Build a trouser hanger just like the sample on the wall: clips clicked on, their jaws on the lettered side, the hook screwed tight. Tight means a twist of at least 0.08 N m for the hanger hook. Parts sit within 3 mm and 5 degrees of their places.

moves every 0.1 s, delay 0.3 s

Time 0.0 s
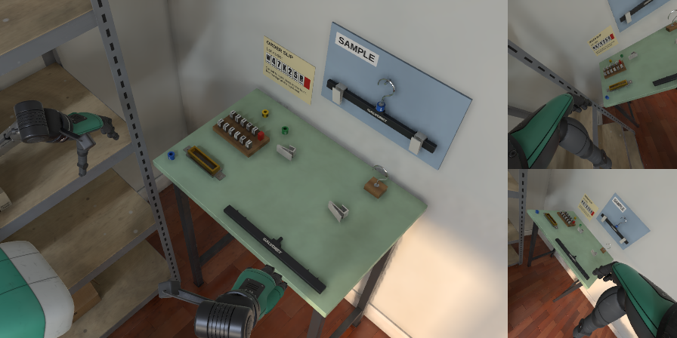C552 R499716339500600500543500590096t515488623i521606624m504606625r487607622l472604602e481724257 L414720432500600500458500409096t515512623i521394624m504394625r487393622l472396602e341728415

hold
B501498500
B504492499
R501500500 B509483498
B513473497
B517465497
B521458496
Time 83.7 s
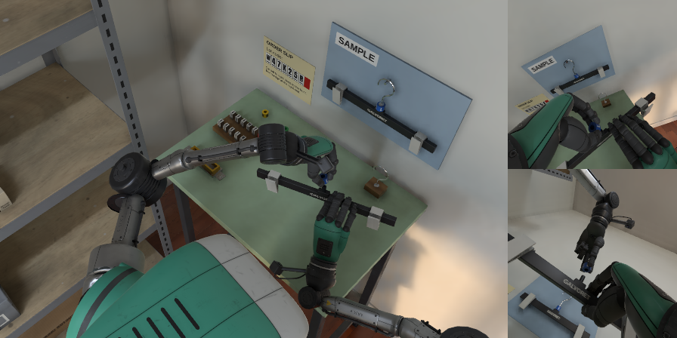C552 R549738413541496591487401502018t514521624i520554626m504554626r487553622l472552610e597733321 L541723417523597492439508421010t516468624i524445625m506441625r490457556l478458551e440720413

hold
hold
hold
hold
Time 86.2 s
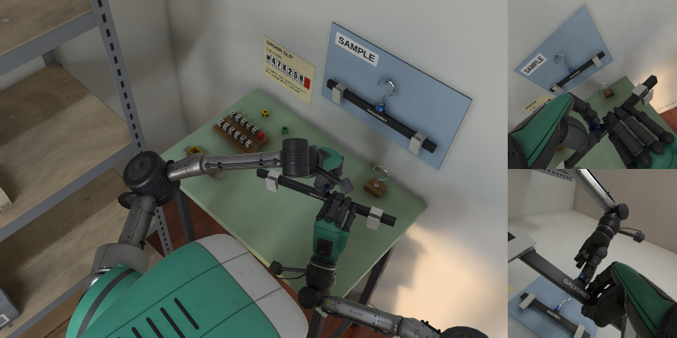C552 R549738413541496591487401502018t514521624i520555626m504554626r487553622l472551610e597733321 L542731417504600501438503422011t515469624i524445625m507441625r490457556l478458551e448718412

Lt499487497
hold
hold
Lt500492498m499506497
Lt500499500i500501500m500501500
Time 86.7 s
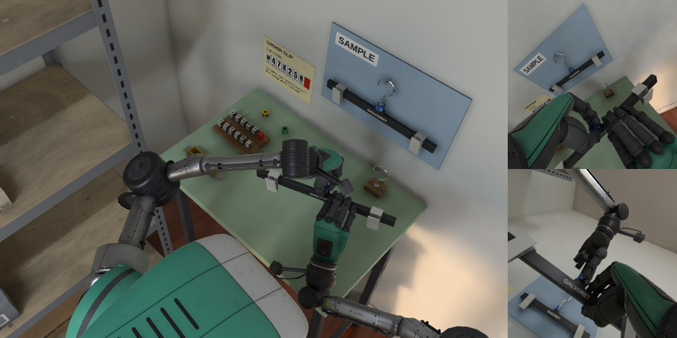C552 R549738413541496591487401502018t514521624i520555626m503554626r487553622l473550610e597733321 L542732417504600501438503422011t515469624i524445625m507441625r490457556l478458551e447718412

Lt500501500i500499500m500499500
Lt500502500i500498500m500499500
Lt500502500i500497500m500498500
Lt500502500i500497500m500498500
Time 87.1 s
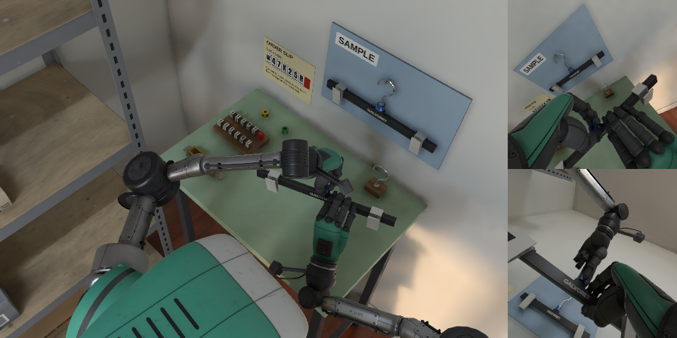C552 R549738413541496591487401502018t514521624i520555626m503554626r487553622l473550610e597733321 L542732417504600501438503421012t516469625i524444625m507440626r490457556l478458551e447718412

Lt500507499i500489500m500492499r500502502l500501502
Lt500509499i500486500m500490499r500501504l500501503
Lt500506500r500502507l501502506
Ll500500504
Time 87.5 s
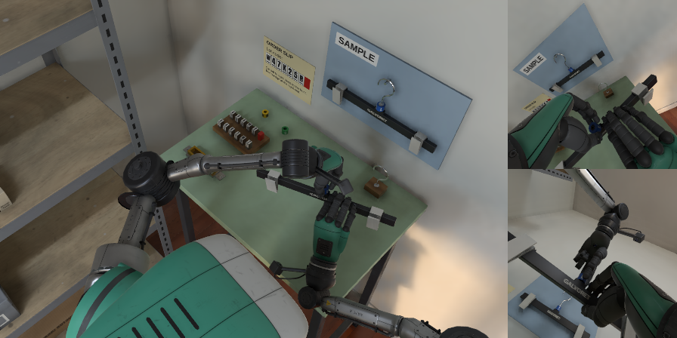C552 R549738413541496591487401502018t514521624i520555626m503554626r487553622l473550610e597733321 L542732417504600501438503421017t515472625i524441625m507437626r490457556l478458551e447718412

Lr500500504l500501502
Lr500500502l500500502
Lr500500502
Rt501530491l499499500
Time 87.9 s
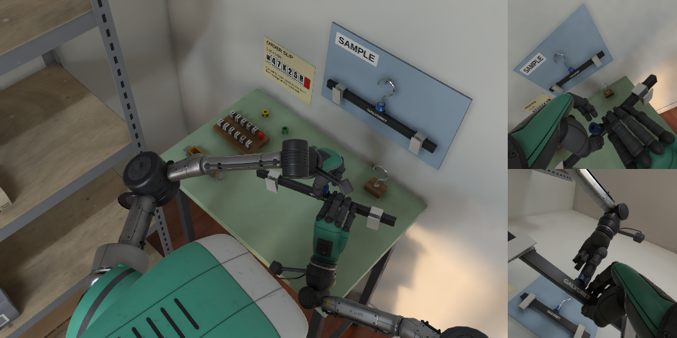C552 R549738413541496591487401502018t514521624i520555626m503554626r487553622l473550610e597733321 L542732417504600501438503421036t515479625i524428625m507428625r490459563l478460556e447718412

L499497500r500500502l500500502
L498491500r500501501
L496483501r500501501
L494476502
L494474503e499485498
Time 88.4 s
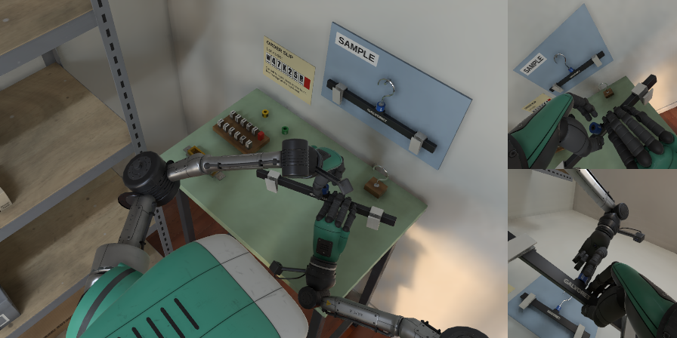C552 R549738413541496591487401502018t514521624i520555626m503554626r487553622l472550610e597733321 L542731417504600501438503422036t515479625i524428625m507428625r490459565l478460559e447718412

L495479503
L497486501
L498494500
Rl501499499
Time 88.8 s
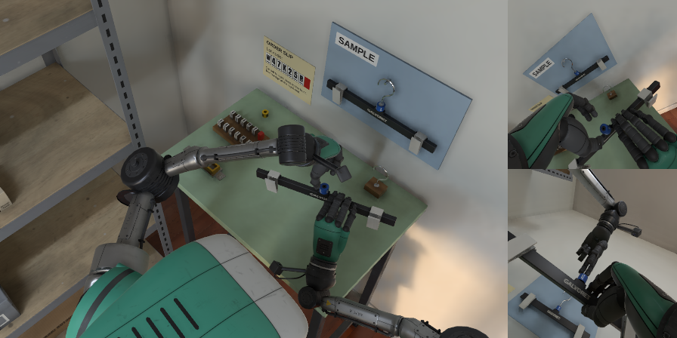C552 R549738413541496591487401502018t514521624i520555626m503554626r487553622l472550610e597733321 L540722418504600501438503421036t515479625i524428625m507428625r490460566l478460559e447714411

L500499500
hold
Li500499501
Lt500506501i499492502m499507497
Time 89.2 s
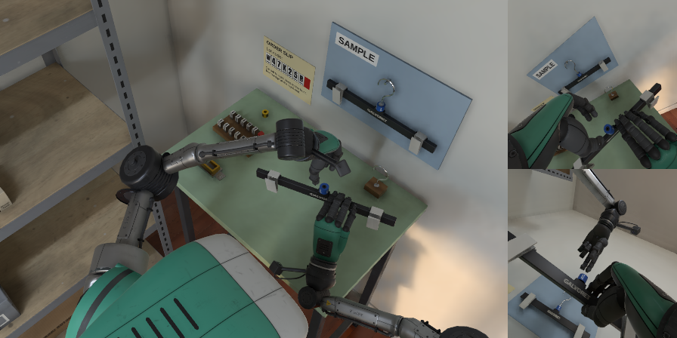C552 R549738413541496591487401502018t514521624i520555626m503554626r487553622l472550609e597733321 L539720418504600501438503421036t515479625i524428625m507428625r490460566l478460559e447712411

Lt499517501i496481502m498521483
Rl500501500 Lt500527500i496473499m499528462
Lt500527497i495476496m500519461
Li494485496m501507469
Lm501500486
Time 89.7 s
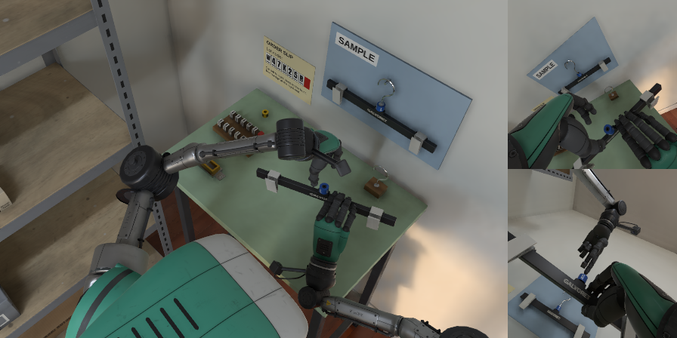C552 R549738413541496591487401502018t514521624i520555626m503554626r487553622l473549609e597733321 L540719418504600501438503421046t515489626i522414628m505443614r490460566l478460559e447712411

Lm501500493
hold
hold
hold
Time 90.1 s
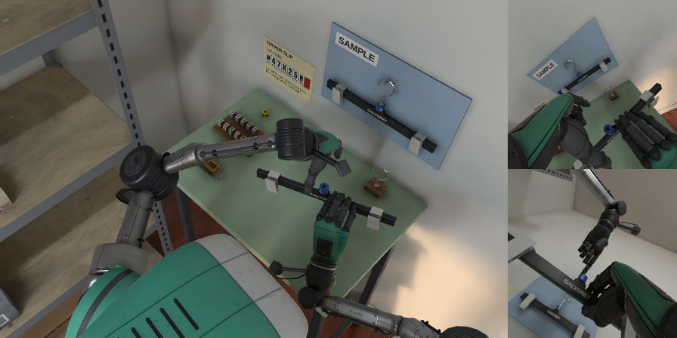C552 R549738413541496591487401502018t514521624i520555626m503554626r487553622l473550609e597733321 L540719418504600501438503421071t515511623i515394624m506456576r490460566l478460559e447712411

hold
hold
hold
Rl499501500
hold
hold
Rm501496498l501499500
hold
hold
hold
Rm500495497
hold
hold
hold
hold
Rm500495498l499500500
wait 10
Rt502530491m501496499
hold
hold
hold
hold
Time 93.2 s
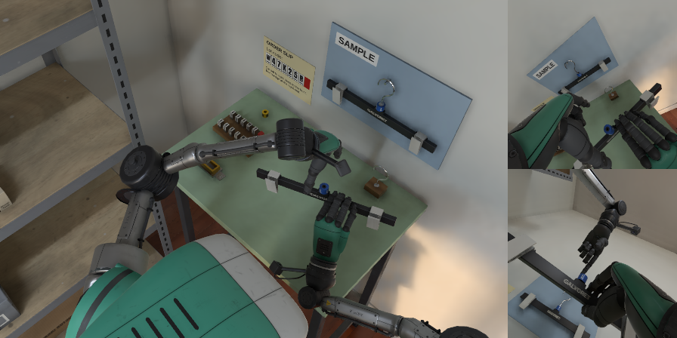C552 R549738413541496591487401502018t514521624i520555626m503555626r487553622l472550609e597733321 L540719418504600501438503421072t515512623i515394623m507456575r490460566l478460559e447712411

hold
Rm500495497
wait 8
Rm501496499r501495497l499500500
hold
hold
hold
Rm500495497r500496498
hold
hold
hold
hold
hold
hold
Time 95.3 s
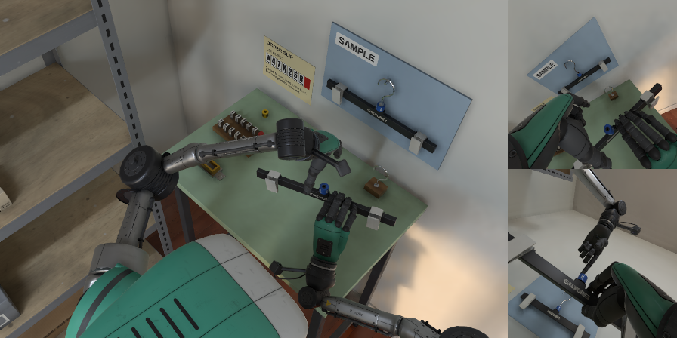C552 R549738413541496591487401502018t514521624i520555626m503555626r487553622l472550609e597733321 L540719418504600501438503421072t515512623i515394623m507456575r490460566l478460559e447712411

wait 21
Rt501530491m501496499l501499500
hold
hold
hold
Rm500495497l500499500
hold
hold
hold
hold
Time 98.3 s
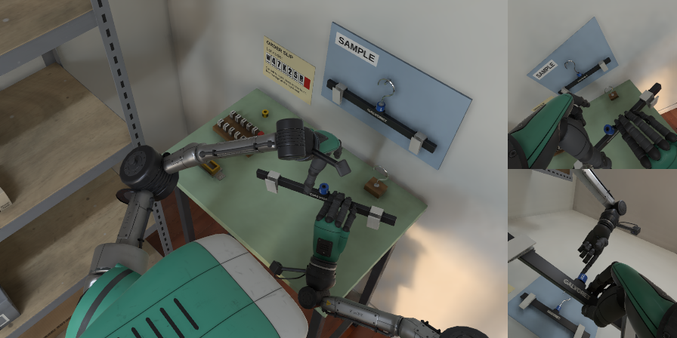C552 R549738413541496591487401502018t514521624i520555626m503555626r487554622l472550609e597733321 L540719418504600501438503421072t515512623i515394623m507456575r490460566l478460559e447712411

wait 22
Rm501496498r501497499l499499500
hold
hold
hold
hold
hold
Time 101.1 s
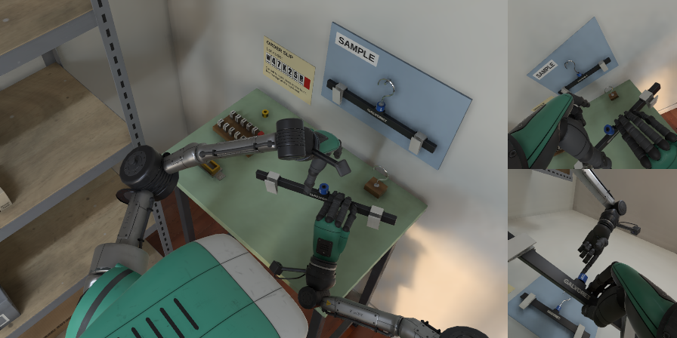C552 R549738413541496591487401502018t514521624i520555626m504555626r487554622l471549610e597733321 L540719418504600501438503421072t515512623i515394623m507456575r490460566l478460559e447712411

hold
hold
hold
hold
hold
hold
hold
Rt502530491m500495498l501499499
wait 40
Rl502499500
hold
hold
hold
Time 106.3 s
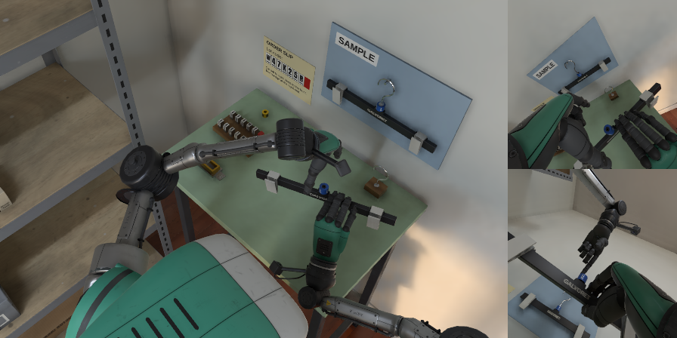C552 R549738413541496591487401502018t514521624i520555626m503555626r487554622l472549609e597733321 L540719418504600501438503421072t515512623i515394623m507456575r490460566l478460559e447712411

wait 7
Rl500499499
hold
hold
hold
hold
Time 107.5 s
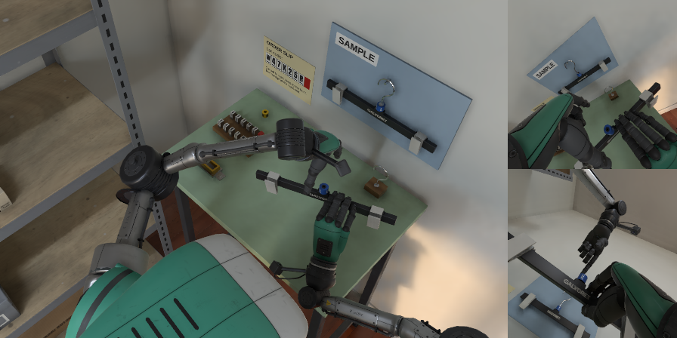C552 R549738413541496591487401502018t514521624i520555626m503555626r487554622l472549609e597733321 L540719418504600501438503421072t515512623i515394623m507456575r490460566l478460559e447712411

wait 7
Rl499500500
hold
hold
hold
hold
hold
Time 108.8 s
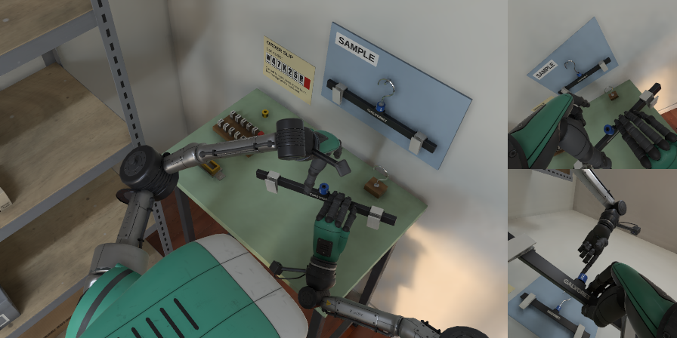C552 R549738413541496591487401502018t514521624i520555626m503555626r487554622l472550609e597733321 L540719418504600501438503421072t515512623i515394623m507456575r490460566l478460559e447712411

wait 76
Rm501494497l501499500
hold
hold
hold
hold
R498502499 L501500501t500492502i500508502
R495506498500501501500 L502501502501500500500t500487502i500514502
R491511496501502502500 L505504503t500483501i500517501
R488515494501502503500 L508506505501500499500i500512500
R486518493501502503500 L516512512503501498500t500490500i500511500
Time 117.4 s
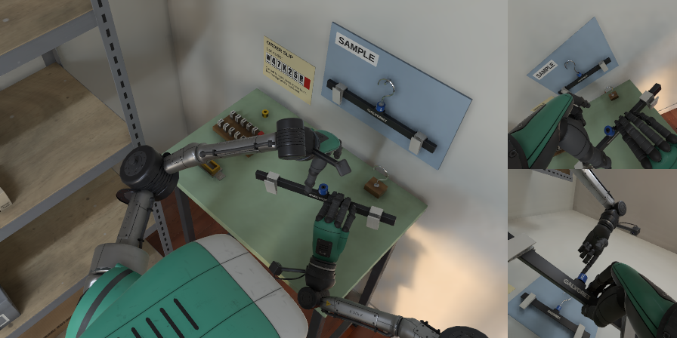C552 R548739412541496591487401502018t514521624i520555626m504555626r487554622l472549609e597733321 L540719419504600501438503421066t515508624i515398625m507456575r490460566l478460559e447712411

R486518493501502503500e490525505 L525518518504502497500t500489500i500513500
R489513494501502502500e492524500 L533525524506503496500t500486500i500512500
R494509496e495518498 L538528527507503494500i500512500
L541529529507503494500t500491500i500512500
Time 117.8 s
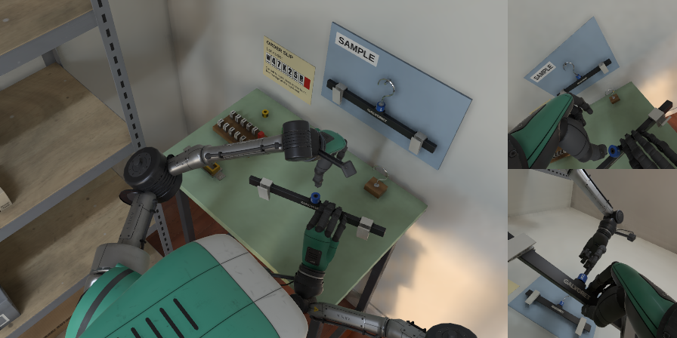C552 R543746410544497590491400501018t514521624i520555626m504555626r487554622l472549609e593739325 L545723422506600504438507422041t515492624i515416625m507456575r490460566l478460559e449713411

R499501499 L542529530507503494500t500492500i500505500
L541529530508503494500t500492500i500505500
L539530529508503494500t500498499i500505499m500500499l501500500e523513492
L536531527508503494500t500499500i500502500m500501500e522512491
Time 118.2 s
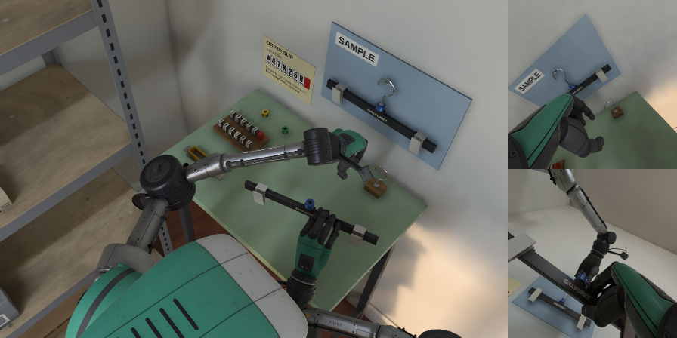C552 R541749409545497589493400500018t514521624i520555626m504555626r487554622l472549609e591746325 L561735434512599512435517426020t515479624i515432626m507456574r490460566l478460559e456719410

L531531524507502494500t500499500i500502500
L524529519505501496500t501493499i501505499m500500499r500500499l500500499
L517524514503501497500t499500500i500501500m499500500r500499500l500501500
L510516509t500499500i500498500r500500501
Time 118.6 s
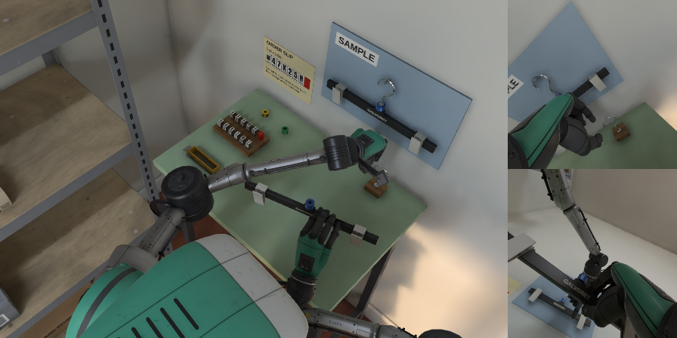C552 R541749408545497589493400500018t514521624i520555626m504555626r487554622l472549609e591747325 L577747446520596521433529431013t515474624i515435625m507457574r490460566l479460559e467724406

L505510505m500500501r500500501
Rl499499500 L502504502
hold
L500499500
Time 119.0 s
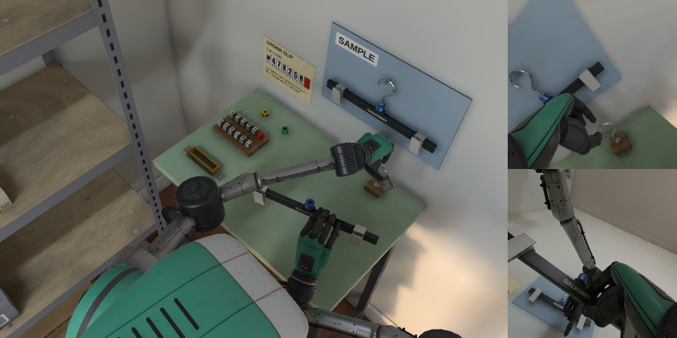C552 R541749409545497589493400500018t514521624i520555626m504555626r487554622l472549609e591746325 L583756452523594523434533433010t515472624i516436625m506457574r490460566l479461559e473728403

hold
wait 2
L502502502
L504506504501500500500
L506511506
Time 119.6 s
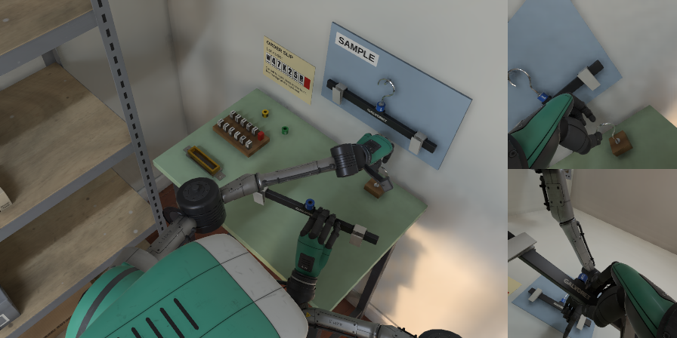C552 R541749409545497589493400500018t514521624i520555626m504555626r487554622l472549610e591746325 L583757452523594524434533433011t515472624i515435625m506456574r490460566l479461559e474729402

R500500500500500501500 L506513507
L506510506
L504506504
hold
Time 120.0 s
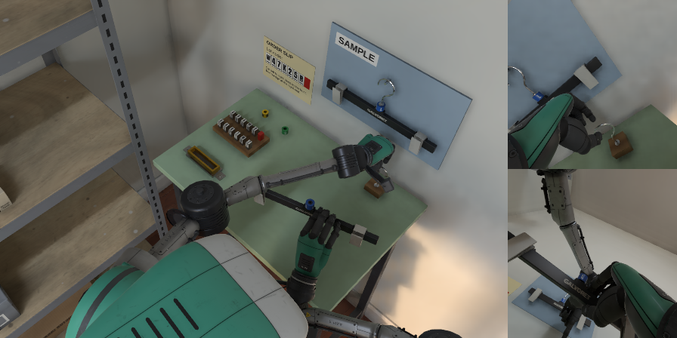C552 R541749408545497589493400500018t514521624i520555626m504555626r487554622l472549610e591746325 L585760454523594524434534433011t515472624i515435625m506456574r490460566l479461559e476730401

hold
hold
Lt500497500i500502500
Lt500495500i500504500
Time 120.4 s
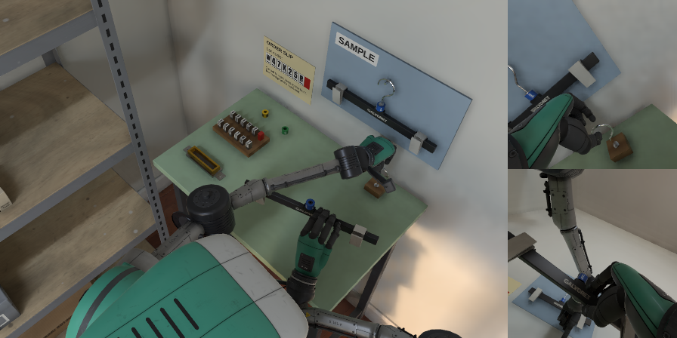C552 R541749409545497589493400500018t514521624i520555626m504555626r487554622l472549610e591747325 L587762456523594524434534433011t515472624i515435625m506456574r490460566l479461559e479730399

hold
Lt500496500i500504500
Lt500496500i500504500
Li500504500
Lt500496500i501505500
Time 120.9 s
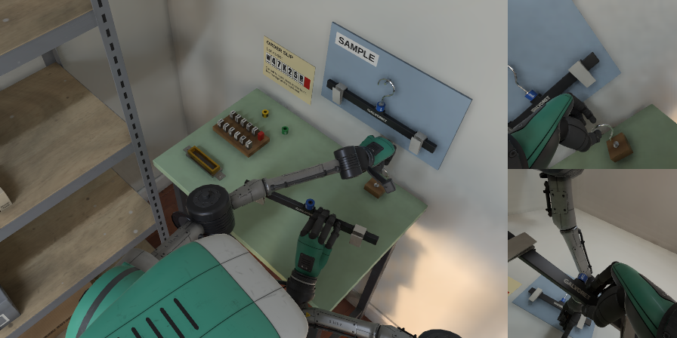C552 R541749409545497589493400500018t514521624i520555626m504555626r487554622l472549610e591747325 L587762456523594524434534433005t515467624i516438625m506456574r490460566l479461559e479730399

Lt500496500i501505500
Lt500496500i501505500
Lt499496500i500505500
Rt502529491l501499499 Lt500498499i500503499
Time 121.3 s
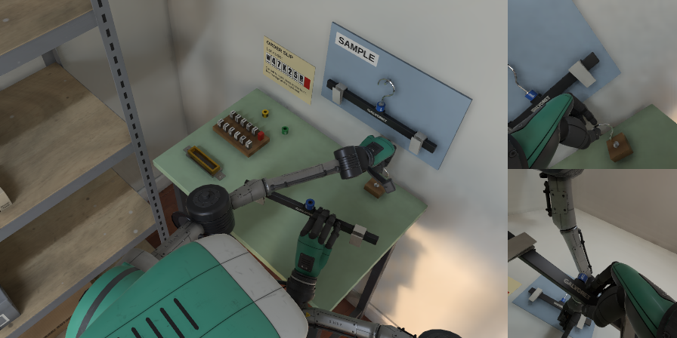C552 R541749409545497589493400500018t514521624i520555626m504555626r487554622l472549610e591747325 L587762456523594524434534433000t515463624i516443626m506456574r490460566l479461559e479730399

L500500500t500493498i501508497m500500498r500500498l500499499
Lt501489495i502512494m500500497r500500497l501500497
Lt502486495m500500497
Lt502483494i502512495m500500497r500500497l501500497
